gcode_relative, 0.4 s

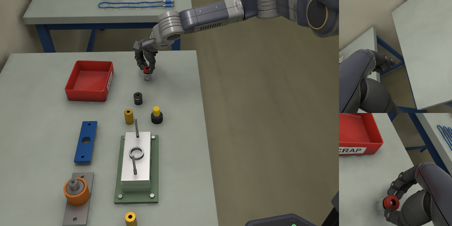R 458 -557 52, 0 -1 -100, 49 -87 0, 21, tips 15 27 124, 24 62 126, 6 64 125, -10 43 56, -22 42 51. L 413 302 276, 0 0 -100, -100 0 0, 96, tips 15 12 123, 21 -106 124, 4 -106 125, -13 -107 122, -28 -104 102. Base. Camera 540 358 760, -12 -69 -71, -98 18 -1

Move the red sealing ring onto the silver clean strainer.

T1 G91 G1 X0.0 Y0.6 Z-4.6 A0.0 B0.0 C0.0 S24.0
T1 M100 (thumb) -2.0 -16.7 3.9
T1 M100 (index) 2.0 10.2 2.7
T1 M100 (middle) 0.3 8.2 2.1
